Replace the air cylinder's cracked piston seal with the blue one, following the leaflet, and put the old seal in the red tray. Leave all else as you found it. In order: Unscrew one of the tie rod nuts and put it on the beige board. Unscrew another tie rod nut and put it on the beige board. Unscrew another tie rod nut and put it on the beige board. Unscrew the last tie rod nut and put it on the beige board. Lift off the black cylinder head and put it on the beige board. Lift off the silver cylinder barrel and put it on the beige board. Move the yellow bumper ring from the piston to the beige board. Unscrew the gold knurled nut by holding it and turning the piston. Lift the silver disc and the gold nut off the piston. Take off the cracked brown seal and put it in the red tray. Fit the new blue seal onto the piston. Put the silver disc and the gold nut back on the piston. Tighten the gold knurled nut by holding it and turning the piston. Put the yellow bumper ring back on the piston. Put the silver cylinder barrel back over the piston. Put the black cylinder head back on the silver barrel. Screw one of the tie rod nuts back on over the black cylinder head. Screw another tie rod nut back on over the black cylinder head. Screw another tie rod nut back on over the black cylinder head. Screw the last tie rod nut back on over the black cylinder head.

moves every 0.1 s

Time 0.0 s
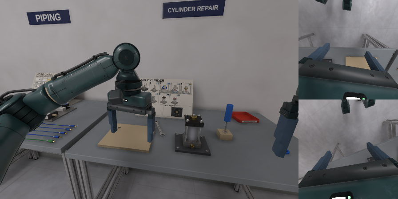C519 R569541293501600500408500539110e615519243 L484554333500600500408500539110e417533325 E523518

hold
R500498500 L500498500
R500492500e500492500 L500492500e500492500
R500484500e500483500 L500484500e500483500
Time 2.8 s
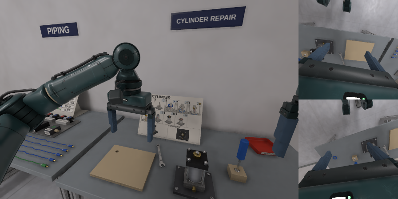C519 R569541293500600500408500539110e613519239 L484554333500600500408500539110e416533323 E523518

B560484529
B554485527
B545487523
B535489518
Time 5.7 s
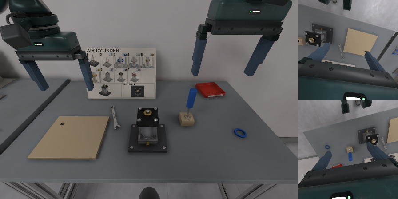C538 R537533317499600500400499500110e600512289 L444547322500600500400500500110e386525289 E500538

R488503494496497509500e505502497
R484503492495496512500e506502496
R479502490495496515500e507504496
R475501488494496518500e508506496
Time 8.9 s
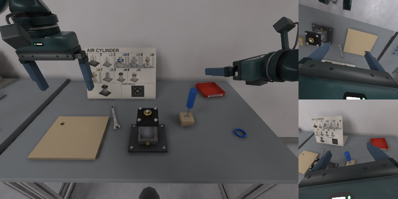C538 R557547349467544583592497538110e629537253 L444546322500600500400500500110e386525289 E500538

R512525487487504497500
R508518489490503498500
R505511493494502499500
R502506496497501499500
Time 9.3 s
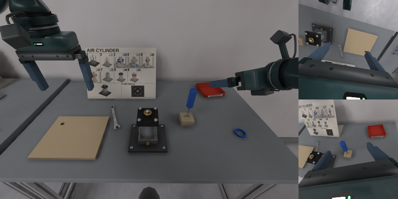C538 R561555344472557577594500533110e629537251 L444546322500600500400500500110e386525289 E500538

hold
R500500500
hold
hold
L504503502500512500496e500493498
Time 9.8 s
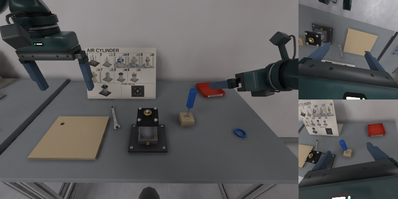C538 R561555344473558577594500533110e629537251 L444547322500600500400500502110e386525289 E500538

L509505503500526500489e501484496
L514507504500538500500e504477496
L517508503500546500493e507476497
L517508504500550500500e509485502
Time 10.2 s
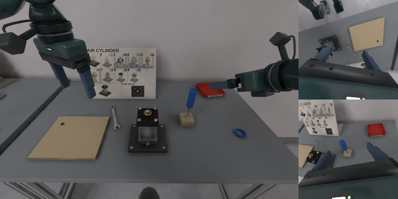C538 R561556344473558577594500533110e629537251 L450550324500600500417500556092e388517287 E500538

L517507503500551500493e511498509
L518508504500551500500e512505513
L519509504500550500493e512508514
L519509503500550499500e512508513
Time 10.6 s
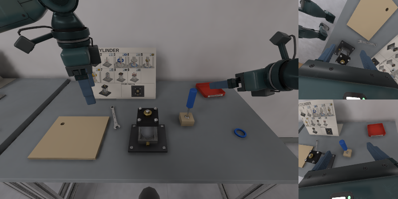C538 R561555344473558577594500533110e629537251 L458553325500600499475500597078e393518292 E500538

L518509503500550499493e512508512
L518509504500551500500e512508512
L518508504500551500493e514505512
L518508504501550500500e513498508
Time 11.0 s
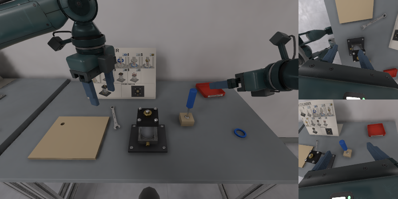C538 R561556344473558577594500533110e629537251 L465557327500600499546501589064e398521297 E500538

L519509504501551500494e513499508
L518509503500550500500e513504509
L518510503500551500493e514507510
L518509503500550500500
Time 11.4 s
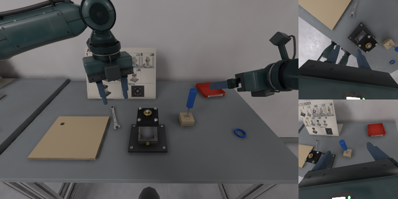C538 R561555344473558577594500533110e629537251 L473561328500600500593500536050e404522301 E500538

L519508503500550500493
L520508504500551500500
L520509505500551499493
L518510505500551499500e516507508
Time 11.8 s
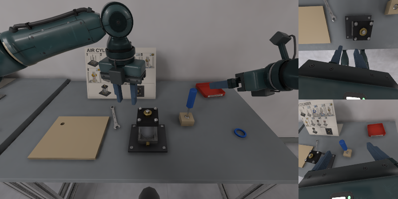C538 R561555344473558577594500533110e629537251 L481564330500600500594500465036e411526305 E500538

L516510505500549500492e514504506
L516511505501546500500
L515512503500540500493
L510513501500528500500
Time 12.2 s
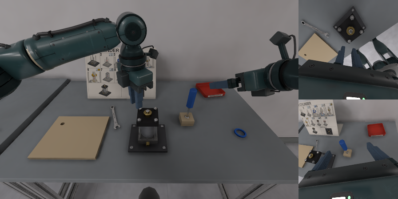C538 R561555344473558577594500533110e629537251 L487569332499600500556500417021e417529308 E500538

L504512500500514500500
L501509500500505499500
hold
L500501500500500500500
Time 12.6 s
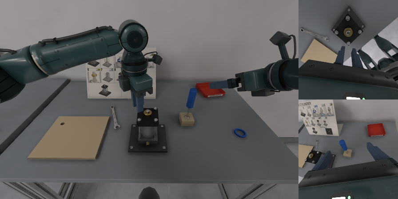C538 R561555344473558577594500533110e629537251 L488572332500600500549500413021e418531308 E500538

hold
hold
L500508500
L500516501
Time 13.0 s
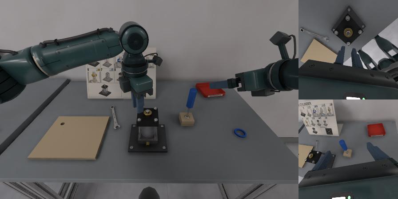C538 R561555344473558577594500533110e629537251 L488574332500600500549500413021e418532308 E500538

L501522501500501500500
L502523501
L501522500
L500518500
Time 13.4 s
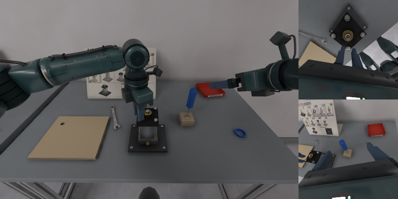C538 R561555344473558577594500533110e629537251 L488583332500600500548500413021e418537309 E500538

L500513500
L500510500
L500506500
hold
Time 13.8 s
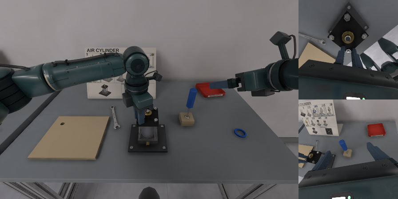C538 R561555344473558577594500533110e629537251 L489587332500600500548500413021e417539309 E500538

hold
L500500500500500500479
hold
hold
hold
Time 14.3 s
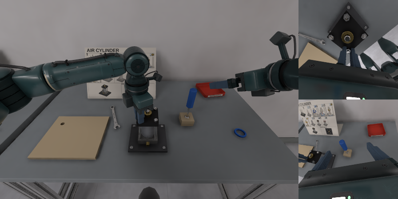C538 R561555344473558577594500533110e629537251 L489587332500600500548500412012e417539309 E500538

hold
hold
L499500500500476500500e500497500
L500500500500452500500
L500501500500441500500e500497500
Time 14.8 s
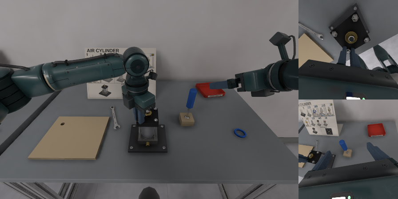C538 R561556344473558577594500533110e629537251 L489587332500600500574500433012e417539309 E500538

L500501500500441500500
L500501499500441500500
L500500499500440501500e501497500
L500500499500441500500
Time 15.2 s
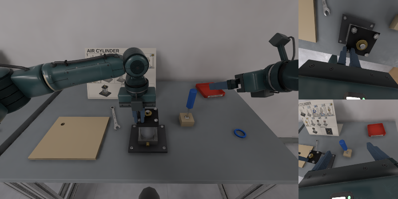C538 R561556344473558577594500533110e630538251 L488587332500600500599500511012e417538309 E500538

L500500499500441500500
L500500499500441500500e500498500
L501500499500440500500
L501500499499440500500
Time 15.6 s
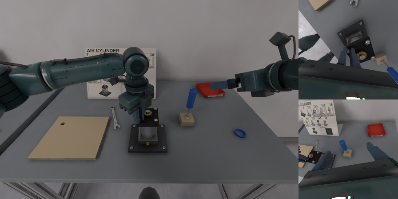C538 R561556344473558577594500533110e630537251 L488587332500600500557500582012e417538309 E500538

L501500499499441500500e501497500
L501500499500441500500
L501500499500440500500
L501500499500441499500
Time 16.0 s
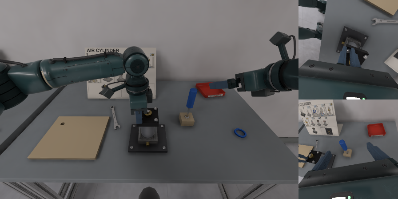C538 R561555344473558577594500533110e629537251 L488587331500600500476500597012e417536309 E500538

L501500500500440499500e501495500
L501500500500440499500
L501500500500440500500
L501500501500441500500
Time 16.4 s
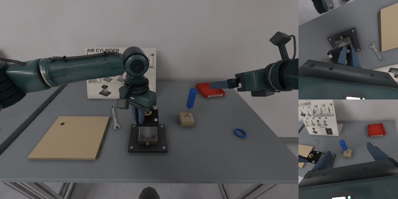C538 R561555344473558577594500533110e630537251 L488587331500600500411500545012e417535308 E500538

L501500501500441500500
L500500501500440500500e498496499
L500500501500441500500
L500500501501440500500
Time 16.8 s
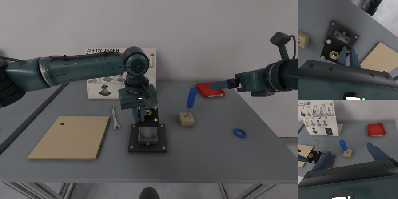C538 R561555344473558577594500533110e629537251 L488586331500600500407500464012e417534308 E500538

L500500501501442500500e501496500
L500500501500450500500
L500500501500460500500
L500500501500475500500
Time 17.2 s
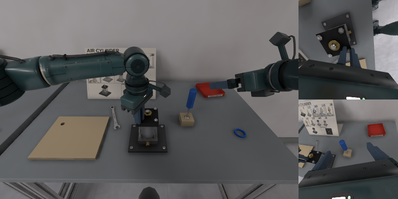C538 R561556344473558577594500533110e629537251 L489587331500600500455500411012e417533308 E500538

L500500501500488500514
L500500500500496500508
hold
hold
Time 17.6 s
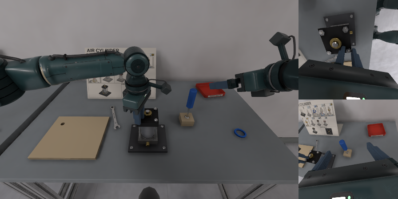C538 R561556344473558577594500533110e629537251 L489587331500600500465500406020e417533308 E500538

L500500500500504500500
L500500500500525500500
L499500500500548500500e500501500
L499501500500560500500
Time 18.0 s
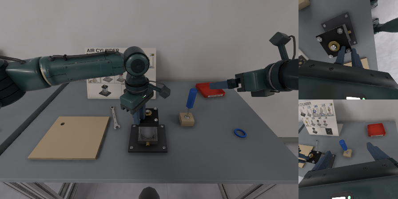C538 R561555344473558577594500533110e629537251 L489586331500600500435500424020e417534308 E500538

L500501501500562500500
L500500500500563500500e499503500
L500499500500563500500
L500499500500563500500e500500500
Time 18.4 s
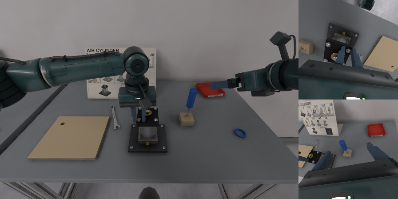C538 R561555344473558577594500533110e629537251 L488586331500600500400500503020e417535308 E500538

L500501500500563500500
L500501500500562500500
L500500500500562500500e500501500
L500500500500562500500
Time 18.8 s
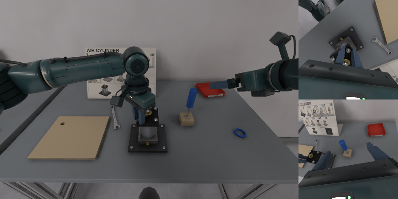C538 R561555344473558577594500533110e629537251 L488587331500600500439500580020e417536309 E500538

L500500499500563500500
L499501499500563500500
L500500500500563500500e500500500
L500500501500563500500
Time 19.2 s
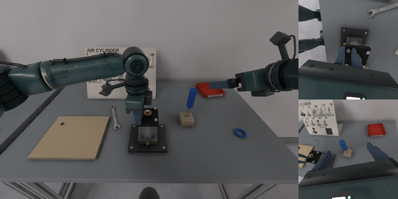C538 R561555344473558577594500533110e629537251 L488587331500600500525500597020e417537309 E500538

L500500501500563500500
L500500500500563500500
L500500500500563500500e500501500
L500500500500563500500
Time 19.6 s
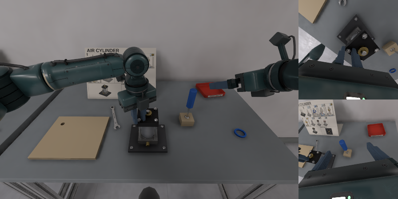C538 R561556344473558577594500533110e630537251 L488587331500600500591500541020e417538309 E500538

L500499501500563500500
L500499500500562500500e500500500
L500499500500561500500
L500500500500552500500
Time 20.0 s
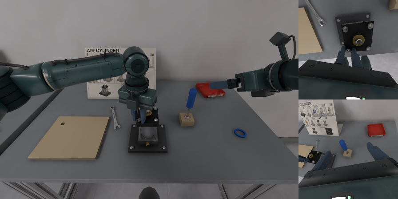C538 R561556344473558577594500533110e629537251 L488587332499600500589500455020e417538309 E500538

L499500500500541500500
L499500499500525499500
L500500499500512499480
L500500500500504500500
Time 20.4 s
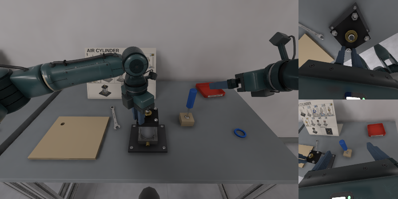C538 R561556344473558577594500533110e630537251 L488587331500600500564500423017e417539309 E500538

hold
hold
hold
hold
L500500500500475500500e501495500
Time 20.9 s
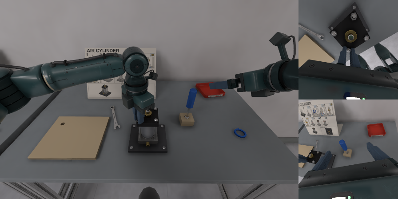C538 R561556344473558577594500533110e629537251 L488587331500600500565500424012e417539309 E500538

L500500500500450500500
L500500501500438500500
L500500501500438500500
L499500501500437500500e500497500
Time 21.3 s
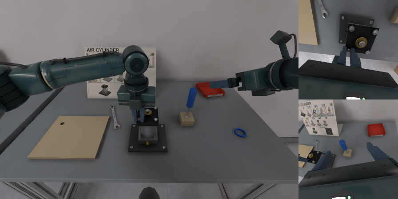C538 R561555344473558577594500533110e629537251 L488586331500600500600500501012e417538309 E500538

L499500502500437500500
L499500502500437501500
L499500502500437501500
L499500501500437501500e501495500
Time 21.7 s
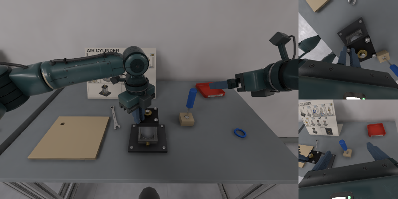C538 R561555344473558577594500533110e629537251 L488586331500600499561500579012e417538309 E500538

L498500501500437501500
L498500501500438501500
L499500501500437501500
L499500500500437501500e501496500
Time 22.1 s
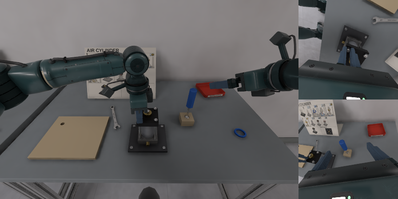C538 R561555344473558577594500533110e629537251 L488586331500600500477500597012e417537309 E500538

L499500500500438500500
L499500500500437500500
L499500499500437500500e501496500
L499500499500437500500
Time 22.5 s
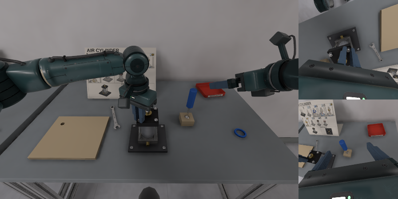C538 R561555344473558577594500533110e629537251 L488586331501600501409500542012e417535308 E500538

L499500499499437500500
L500500499499438500500
L500500499499438500500e501496500
L500500499500437500500
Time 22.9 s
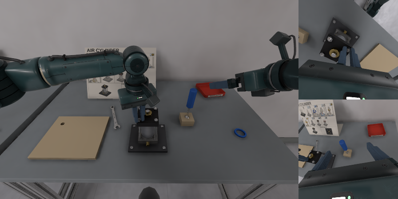C538 R561555344473558577594500533110e630537251 L488586331500600500410500456012e417534308 E500538

L500500499500439500500
L500500499500447500500e501497500
L501499499500459500500
L501499499500475500500
